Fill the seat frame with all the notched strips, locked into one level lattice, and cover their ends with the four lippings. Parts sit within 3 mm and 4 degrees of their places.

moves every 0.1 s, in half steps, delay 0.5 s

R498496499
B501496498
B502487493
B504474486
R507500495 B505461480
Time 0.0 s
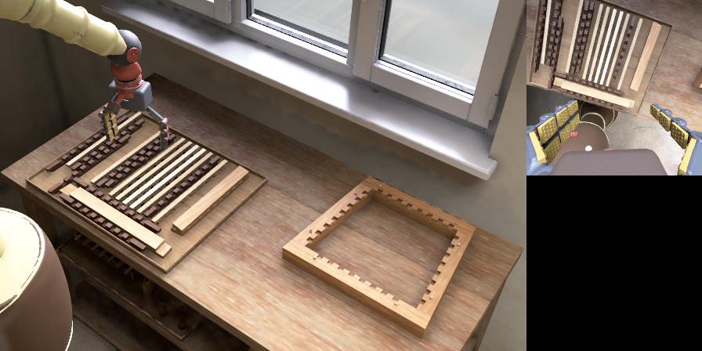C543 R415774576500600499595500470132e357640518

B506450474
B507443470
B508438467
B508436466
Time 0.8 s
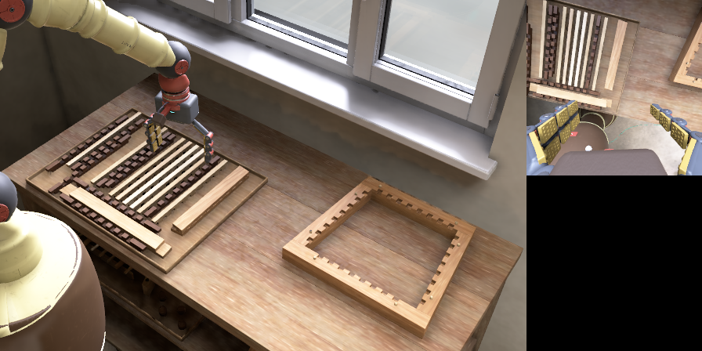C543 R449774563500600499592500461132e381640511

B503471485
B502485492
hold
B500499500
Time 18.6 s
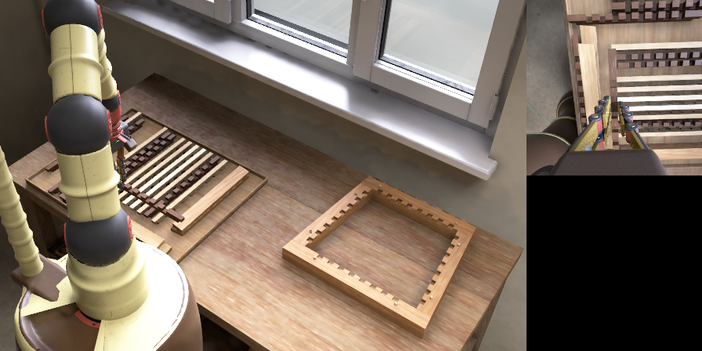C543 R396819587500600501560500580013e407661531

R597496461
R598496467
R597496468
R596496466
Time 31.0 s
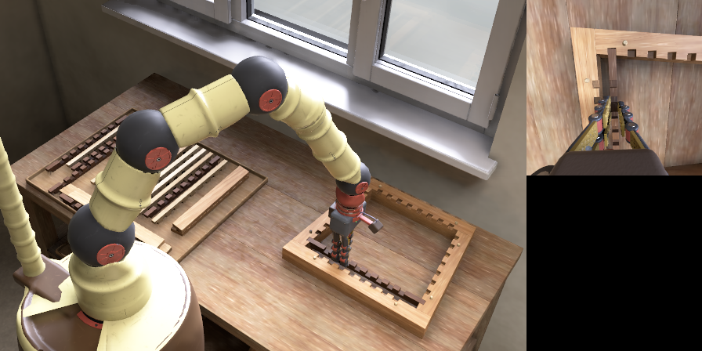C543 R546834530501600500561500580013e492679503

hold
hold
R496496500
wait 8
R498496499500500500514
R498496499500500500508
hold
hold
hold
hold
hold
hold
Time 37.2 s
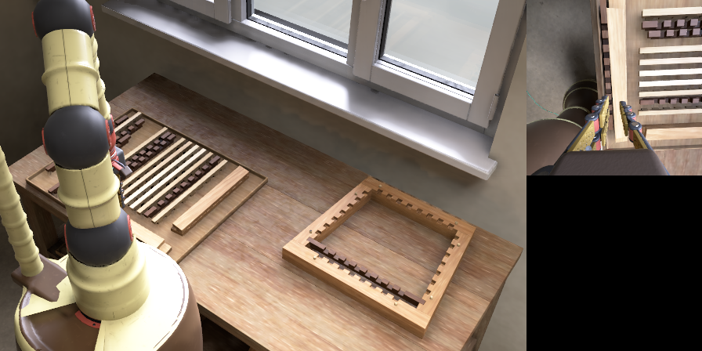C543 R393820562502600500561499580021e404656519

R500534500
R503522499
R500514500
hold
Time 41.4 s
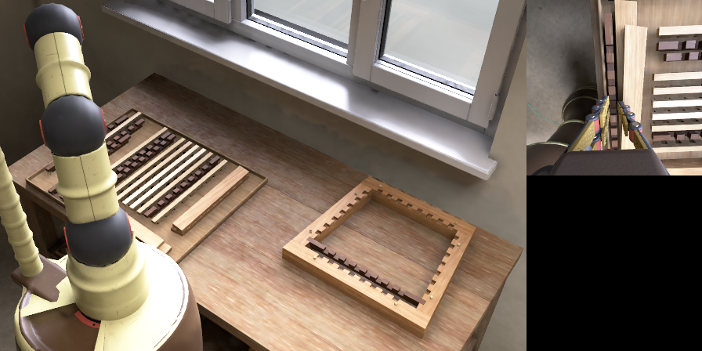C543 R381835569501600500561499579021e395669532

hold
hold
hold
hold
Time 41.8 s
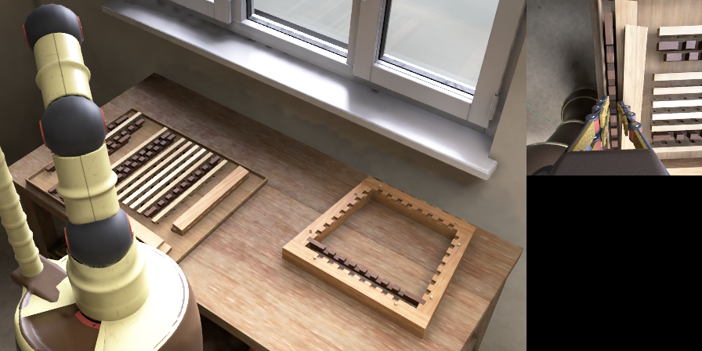C543 R381835569502600501560498580021e395669532

hold
hold
R503498495
R503494495
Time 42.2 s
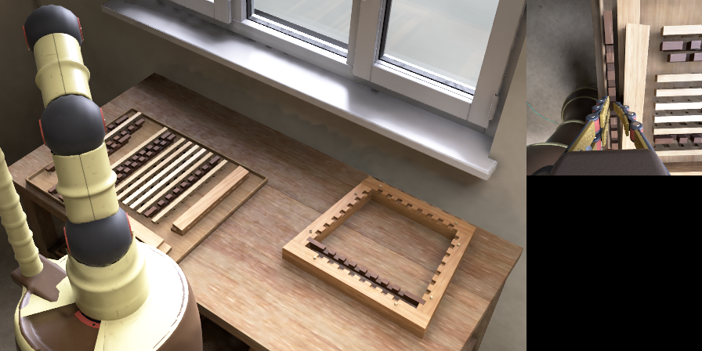C543 R380837569501600500560499580020e394670532

R501490494
R500488496
R500486496
R499486497
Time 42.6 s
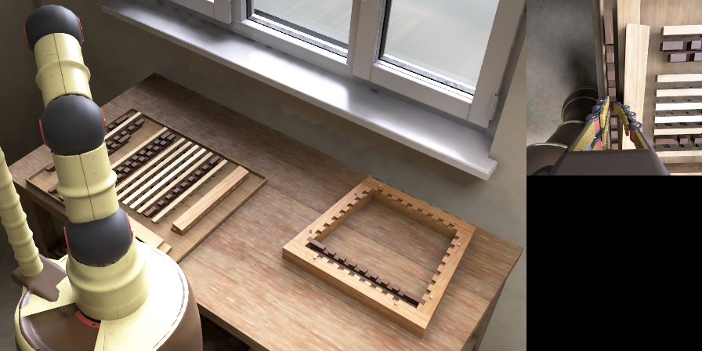C543 R380837569501600500560499580020e394670533

R501490498
R501494498501498503500
R502496497
R502496497500500500500
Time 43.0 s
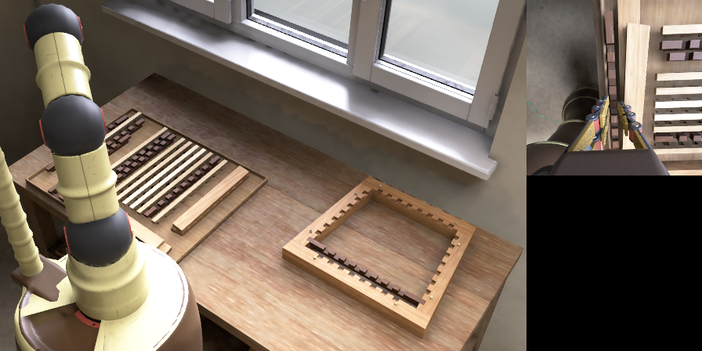C543 R381836568501600500560500580021e395669532

hold
hold
R499498497500500500479
hold
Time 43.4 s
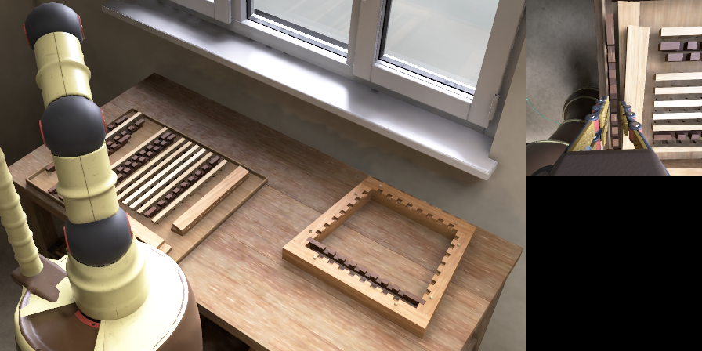C543 R381834568500600500559500580021e395668531

hold
hold
hold
hold
hold
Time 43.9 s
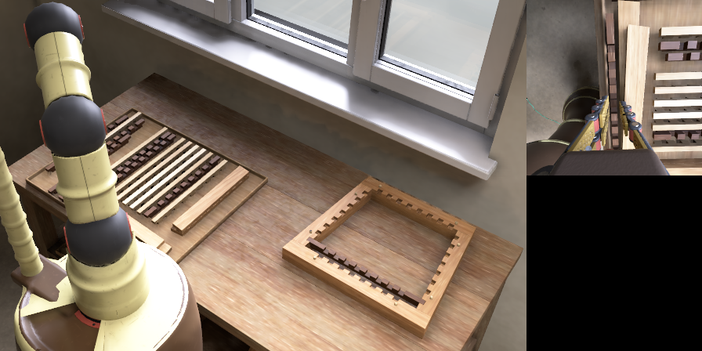C543 R381835568500600500560500580021e396668531

hold
hold
hold
hold
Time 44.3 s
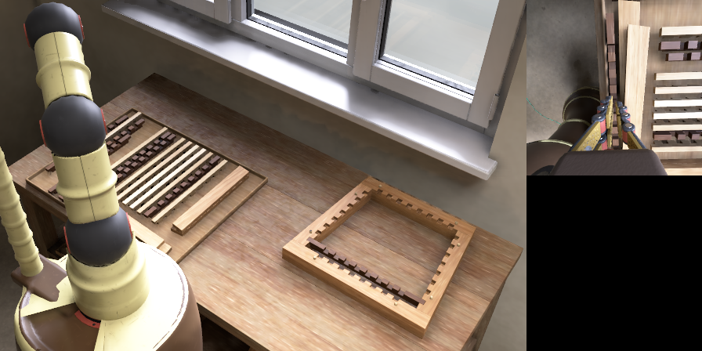C543 R381835568500600500560500580001e395668531

hold
R502498497
R505500496
R508502493
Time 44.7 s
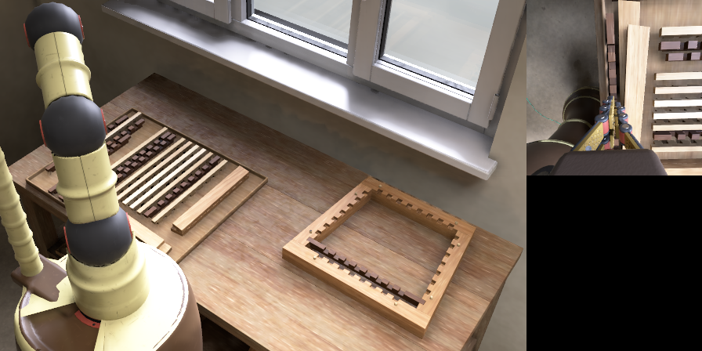C543 R381835568500600500560500580000e395668531

R510502494
R510500499
R511498504
R509498508
R507498508
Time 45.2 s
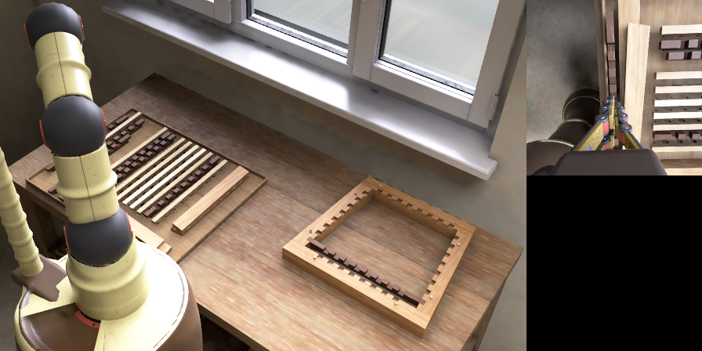C543 R381835568500600500560500580000e396668531

R501496505
R497496501
R491496495
R489496491
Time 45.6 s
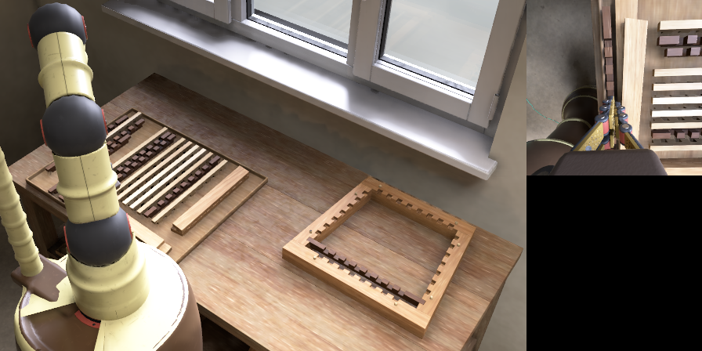C543 R384836568500600500560500580000e397669532

R489494491
R491494492
R491496495
R496496495
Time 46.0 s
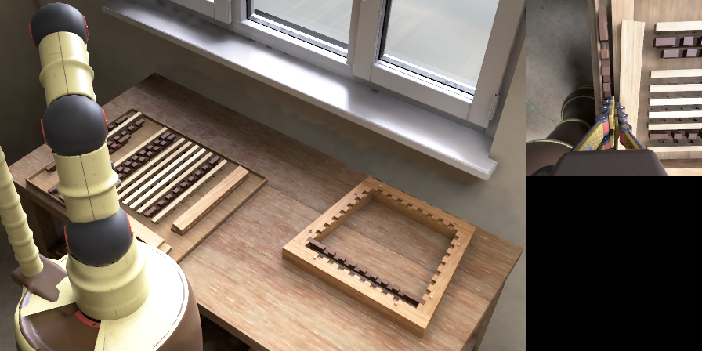C543 R384836569500600500560500580000e397669532

hold
R499496497
hold
hold
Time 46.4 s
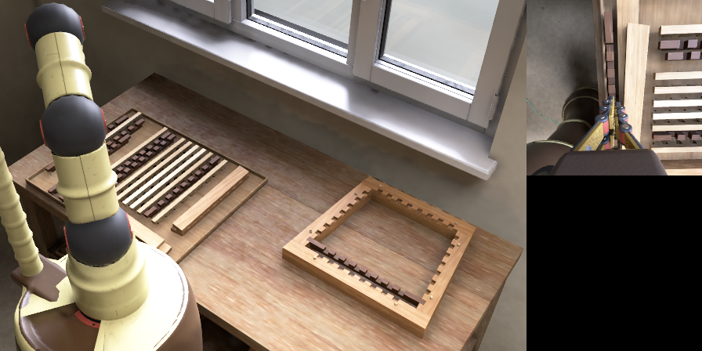C543 R381835568500600500560500580000e396668531

hold
R501496498500500500520
hold
hold
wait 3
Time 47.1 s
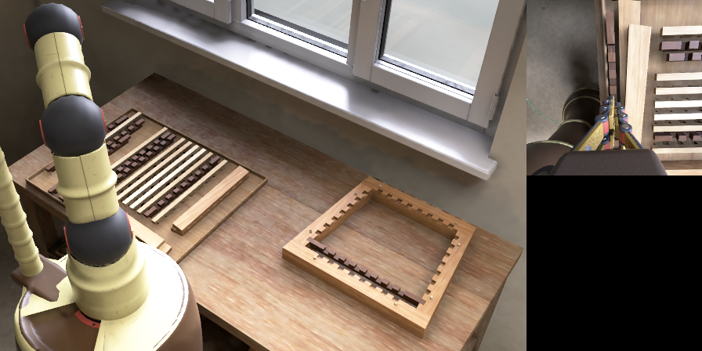C543 R381835568500600500560500580000e395668531

hold
hold
hold
hold
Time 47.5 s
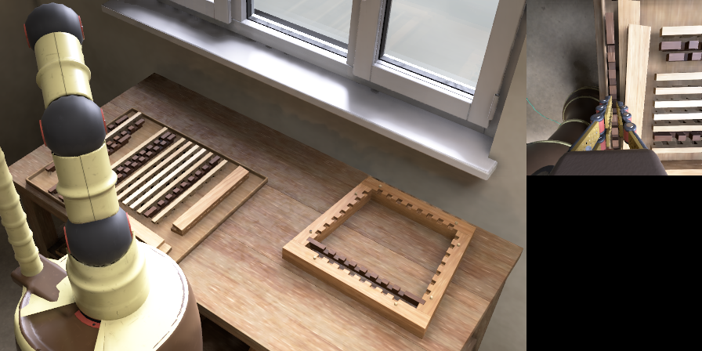C543 R381835568500600500560500580013e395668531

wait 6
R500498496
R499500495
R498502496503500499500
R499504497
R501504498
R502504497
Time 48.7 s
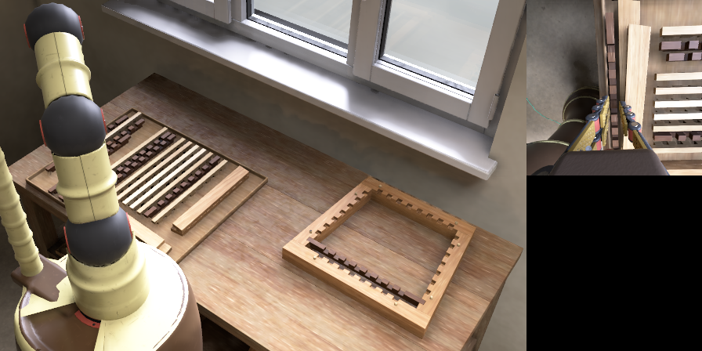C543 R381835568500600500560500580020e395668531

hold
R500500496
hold
hold
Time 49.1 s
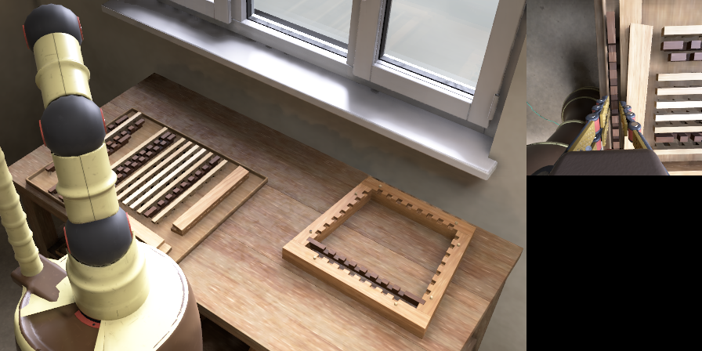C543 R380836568500600501560499580020e395669531

hold
hold
hold
hold
hold
R501498498500500500490
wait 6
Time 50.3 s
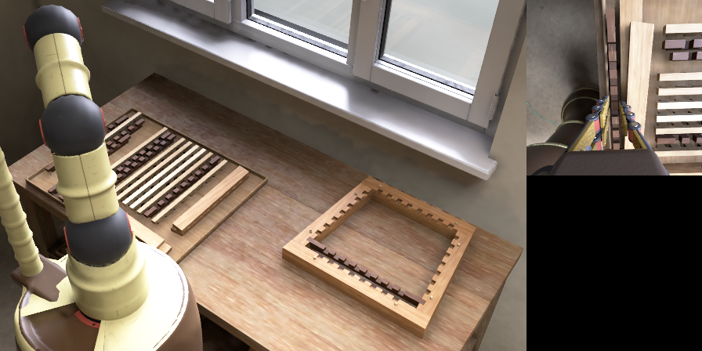C543 R381837568500600501560499580020e394670532

R499496497500500500495
hold
hold
hold
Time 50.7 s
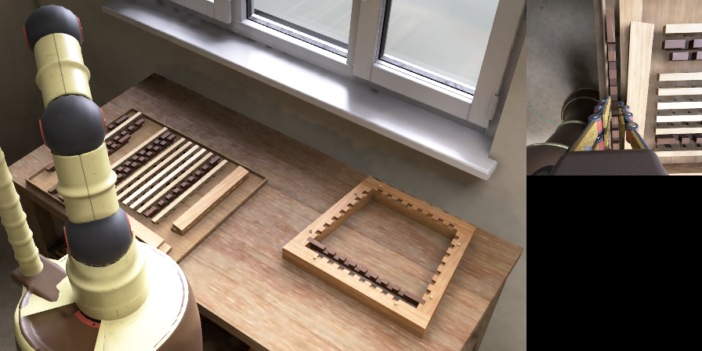C543 R381837568500600501560499580014e394670532

hold
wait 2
R502494497
R502488497
R501480498
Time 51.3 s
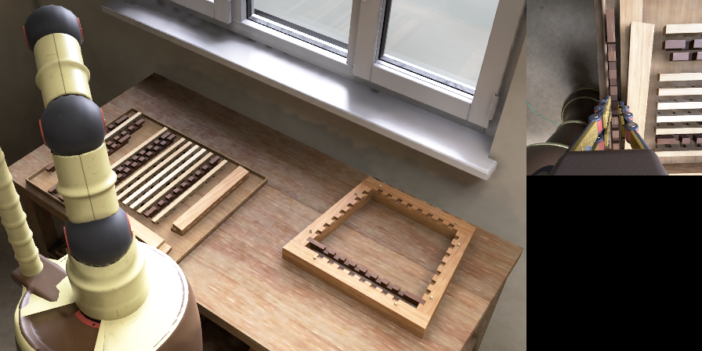C543 R380837568500600501560499580013e394670532

R498474499
R498468499
R499464497
R499468497
R501474498
R501480498
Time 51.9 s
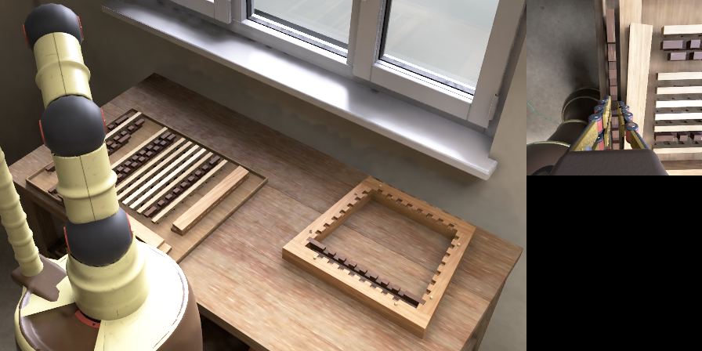C543 R381835567500600501560499580013e395669531

R501482498
R502486497
R502490497
hold
